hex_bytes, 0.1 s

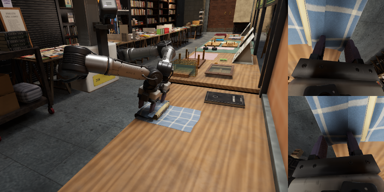R 0 418 819, -18 98 10, 86 21 -48, 50. L 64 418 932, -19 98 10, -86 -21 46, 50. Camera 472, -1 40 92, 100 3 0

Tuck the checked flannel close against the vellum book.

8028167FC8008008007697F77E27F9800800800779
